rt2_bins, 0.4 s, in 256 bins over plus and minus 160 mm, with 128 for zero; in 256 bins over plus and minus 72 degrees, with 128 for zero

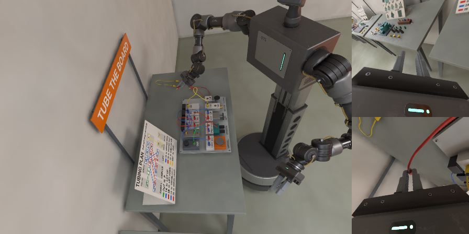R 476 -481 1000, 67 -30 -68, -17 83 -54, 11. L 449 466 1087, 86 24 -45, -8 -81 -59, 28. Base. Camera 838 644 2083, -15 -62 -77, -88 43 -18

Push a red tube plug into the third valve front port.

0 182 170 143 96 156 157 255 128 128 128 128 128 128 189 128 128 128
